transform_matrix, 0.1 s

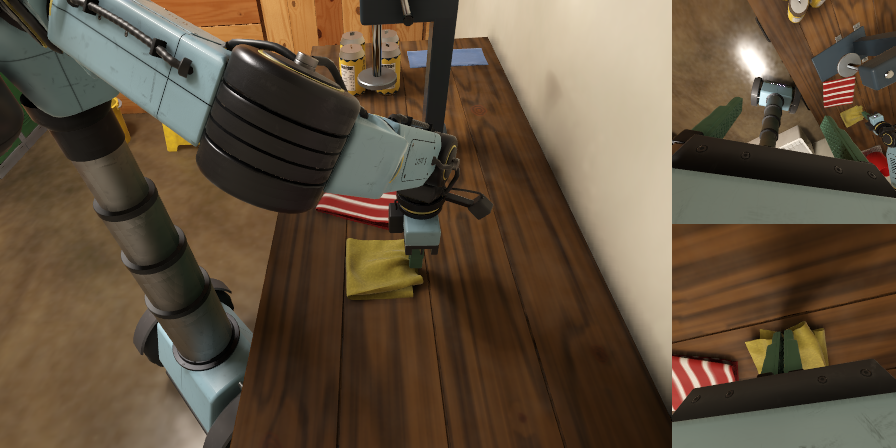R 287 -514 930, 0 -1 -100, -71 -71 0, 3. L 422 -1 1375, 0 0 -100, 0 -100 0, 110. Camera -87 -791 1484, 43 55 -71, 74 -67 -7
right matrix: 0.708 -0.707 0.000 0.287 -0.707 -0.708 -0.006 -0.514 0.004 0.004 -1.000 0.930; gripper: 0.003
left matrix: 1.000 0.000 0.000 0.422 0.000 -1.000 0.000 -0.001 0.000 0.000 -1.000 1.375; gripper: 0.110

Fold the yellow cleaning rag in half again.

right matrix: 0.703 -0.711 -0.002 0.282 -0.711 -0.703 -0.005 -0.510 0.002 0.005 -1.000 0.942; gripper: 0.005
left matrix: 1.000 0.000 0.000 0.421 0.000 -1.000 0.000 -0.001 0.000 0.000 -1.000 1.375
